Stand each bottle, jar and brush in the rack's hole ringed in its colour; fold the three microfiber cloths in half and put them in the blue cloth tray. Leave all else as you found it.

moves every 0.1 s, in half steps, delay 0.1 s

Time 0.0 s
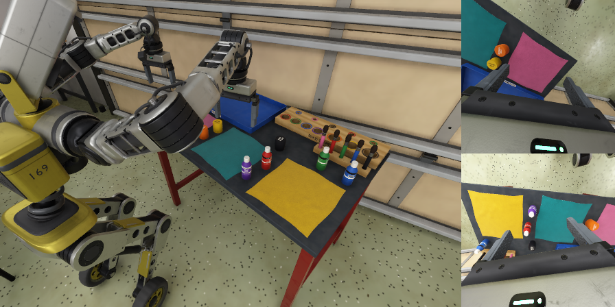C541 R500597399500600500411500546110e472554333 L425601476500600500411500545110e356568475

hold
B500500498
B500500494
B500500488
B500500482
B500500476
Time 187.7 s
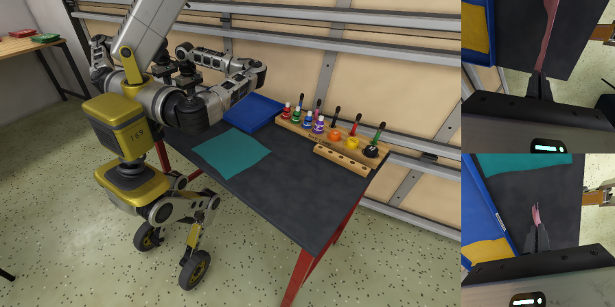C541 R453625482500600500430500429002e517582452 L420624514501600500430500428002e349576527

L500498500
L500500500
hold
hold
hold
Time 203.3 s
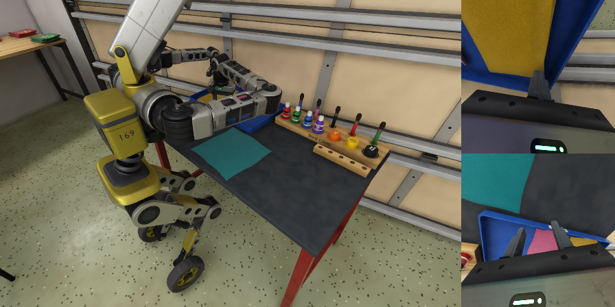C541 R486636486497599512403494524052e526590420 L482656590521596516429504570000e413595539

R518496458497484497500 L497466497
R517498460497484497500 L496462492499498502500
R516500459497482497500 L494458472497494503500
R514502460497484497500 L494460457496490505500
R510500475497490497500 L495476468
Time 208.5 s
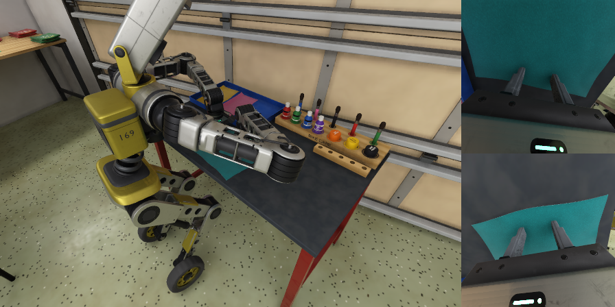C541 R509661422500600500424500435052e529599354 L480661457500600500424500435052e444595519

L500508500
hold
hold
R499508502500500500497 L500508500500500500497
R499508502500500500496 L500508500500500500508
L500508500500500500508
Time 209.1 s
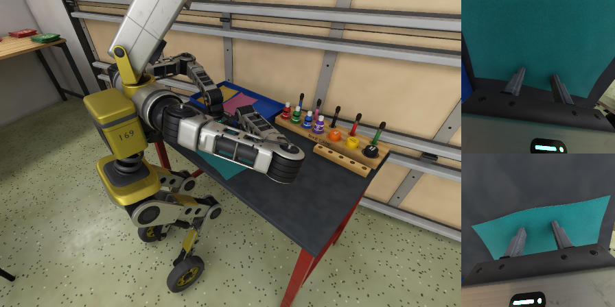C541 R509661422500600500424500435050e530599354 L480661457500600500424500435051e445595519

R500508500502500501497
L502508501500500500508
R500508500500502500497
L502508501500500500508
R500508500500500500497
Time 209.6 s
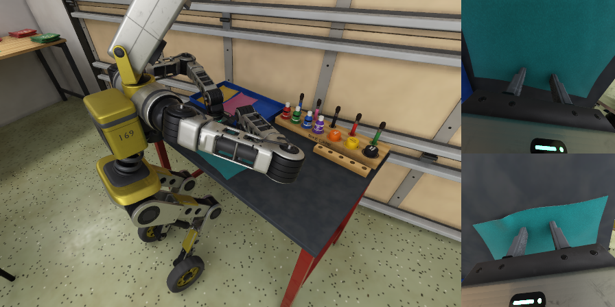C541 R509661422500600500424500435045e530599354 L480661457500600500424500435049e445595519

L500508500500500500508
R502508501502500501497
L500508500500500500508
R502508501500500500497
L500508500500500500508
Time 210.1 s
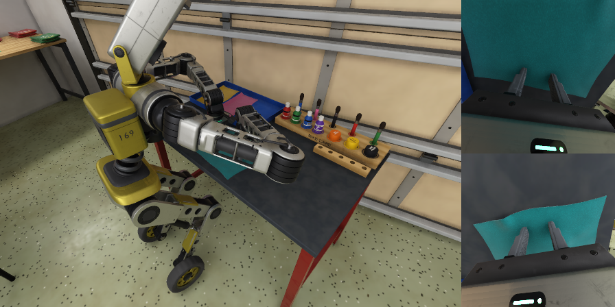C541 R509661422500600500424500435041e529599354 L480661457500600500424500435045e445595519

R500508500500500500497
L502508501500500500508
R500508500500500500497
L502508501500500500508
R502508501500500500497
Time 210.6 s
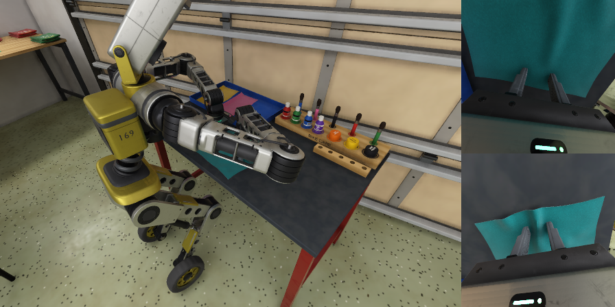C541 R509661422500600500424500435034e530599354 L480661457500600500424500435043e445595519

L500508500500500500508
R502508501502500501497
L500508500500500500508
R500508500500500500497
L502508501500500500508
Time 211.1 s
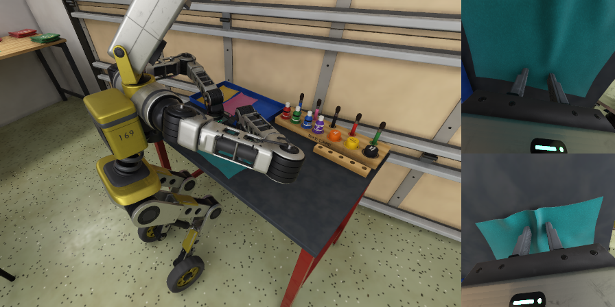C541 R509661422500600500424500435030e529599354 L480661457500600500424500435039e445595519

R500508500500500500497
L502508501500500500508
R503508500500500500497
L500508500500500500508
R503508500500502500497
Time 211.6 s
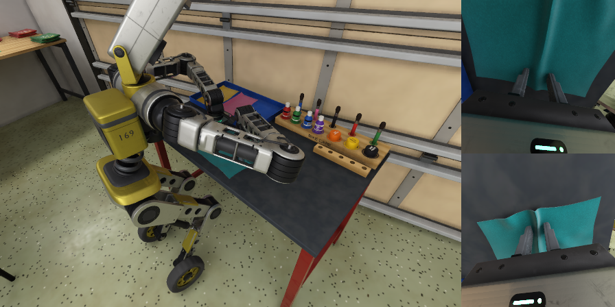C541 R509661422500600500424500435024e530599354 L480661457500600500424500435037e445595519

L500508500500500500508
R501508498500500500497
L502508501500500500508
R500508500500500500497
L500508500500500500508
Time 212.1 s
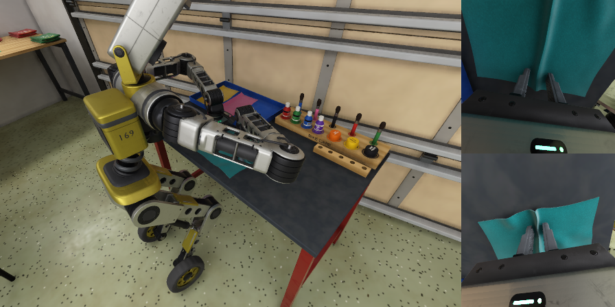C541 R509661422500600500424500435019e530599354 L480661457500600500424500435033e445595519

R503508500499500502497
L500508500500500500508
R503508500500500500497
L500508503500500500508
R500508500500500500497
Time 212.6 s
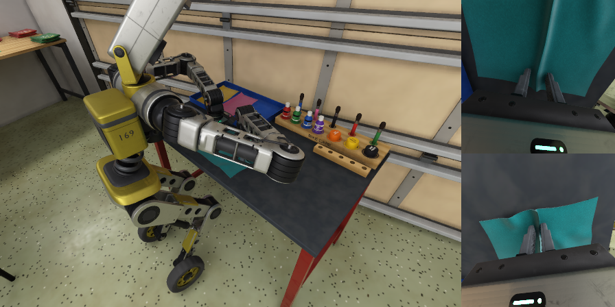C541 R509661423500600500424500435012e530599354 L480661457500600501424500435031e445595519

L502508501500500500508
R501508498500500500497
L502508501500500500508
R501508498499500502497
L499508502500498500508
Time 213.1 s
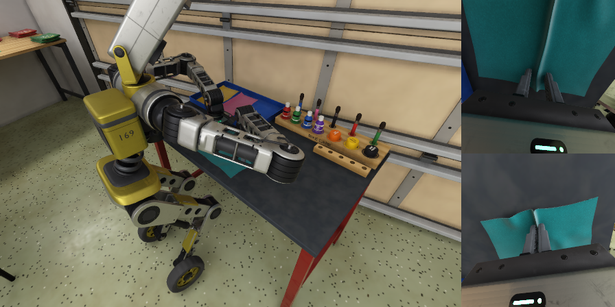C541 R509661423500600500424500435004e529599354 L480661457500600500424500435027e445595519

hold
L499508502500500500508
hold
R501508498500500500508 L502508501500500500508
hold
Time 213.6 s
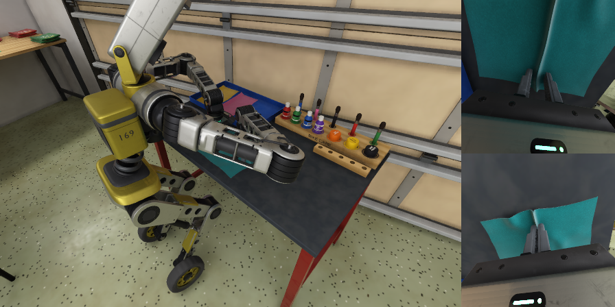C541 R509661423500600500424500435002e530599354 L480661457501600500424501435024e445595519

L502508501500500500508
hold
L499508502500500500508
hold
L502508501500500500508
hold
L502508501502500501508
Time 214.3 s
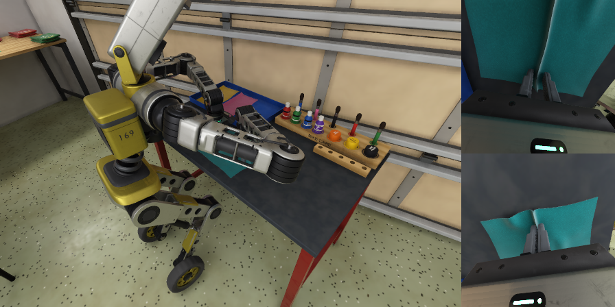C541 R509661423500600500424500435003e529599354 L480661457501600500424501435020e445595519

hold
L499508502500500500508
hold
L499508502500500500508
R501508498500502500506 L500508503499500502506
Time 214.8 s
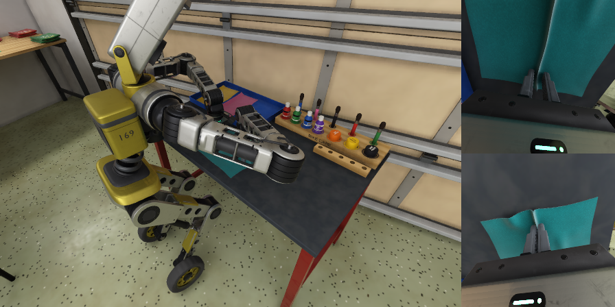C541 R509661423500600500424500435003e529599354 L480661457501600500424501435016e445595519

L502508501499500502506
L502508501500498500506
L500508500500498500506
L497508500500500500506
L497508500500500500506
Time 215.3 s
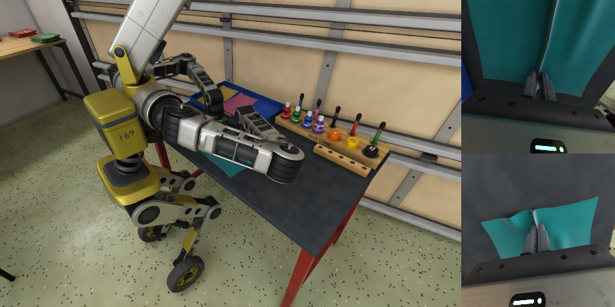C541 R509661423500600500424500436002e529599354 L480661457501600500424501435008e445595519

L499508502499500502506
L499508502500500503506
L500508500502500501506
L498508499500500500506
L498508499500500500506
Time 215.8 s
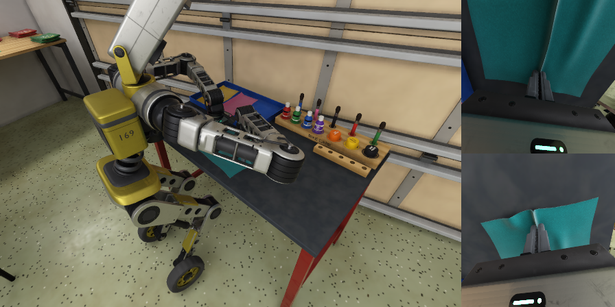C541 R509661423500600500424500436002e529599354 L480661457501600501424501435002e445595519

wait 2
R501506498 L500506500
R500504497 L498502499
R500498497 L498496499
R501492498 L498490499
R500484500 L500484500
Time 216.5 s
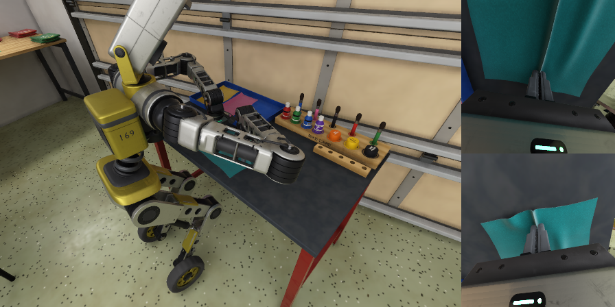C541 R509661422500600500423500436002e529599353 L480660457500600501424501435002e445595519

R500478500 L500480503
R500476500 L499478502
R500474500 L500476500
R500466500 L502466501
R500456500e503478503 L502456501
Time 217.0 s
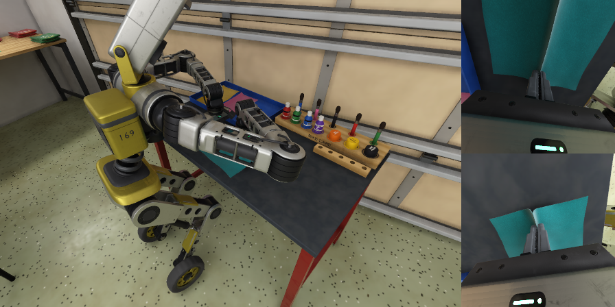C541 R509654422500600500423500436002e530597353 L480654457500600501424501435002e445592519

R502448501e502484504 L502450501e499466502
R500446500e502478504 L500448500
R500448500 L500446497
R500448500 L500448497
R500446500 L501448498
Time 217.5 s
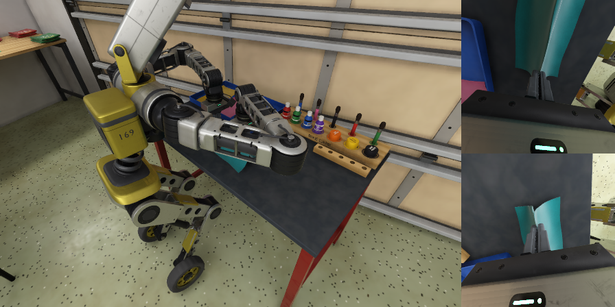C541 R509640422500600500423500436002e530591354 L480640457500600501424501435002e445584520

R500446500 L503446500
R502448501 L503448500
R502452501 L501450498
R500462500 L500460500
R498472499 L499470502
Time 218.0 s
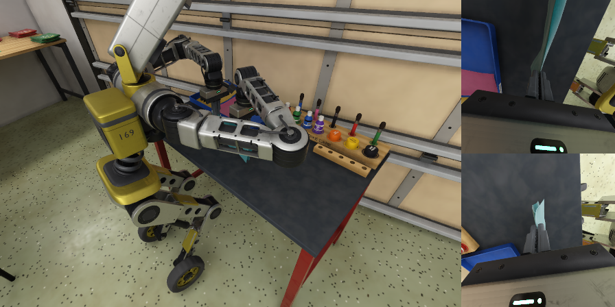C541 R509626422500600500424500436002e531586355 L481626457500600501424501435002e444577519

R500484500 L499484502
hold
hold
hold
hold
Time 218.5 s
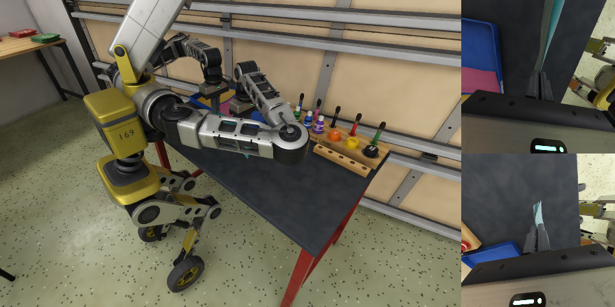C541 R509623422500600500423500436002e531585356 L480623457500600501424501435002e444575519

hold
hold
hold
hold
hold
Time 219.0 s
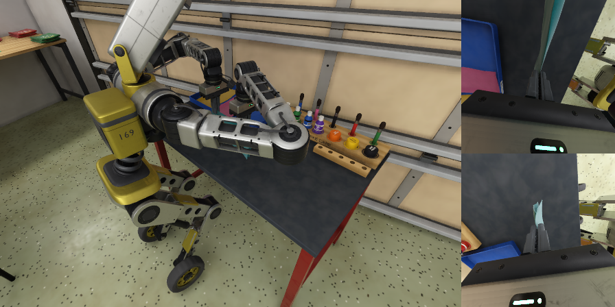C541 R509623422500600500423500436002e531585356 L480623457500600501424501435002e444575519

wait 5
B500500499
B500500496
B500500493
B500500490
B500500487
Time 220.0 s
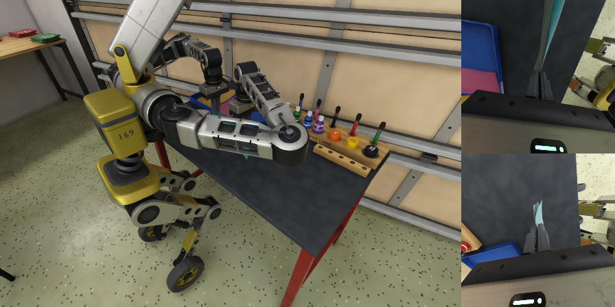C541 R509623421500600500423500436002e530585355 L481623457500600501423501436002e445575518

B500500485
B500500484
B500500484
B500500484
B500500485
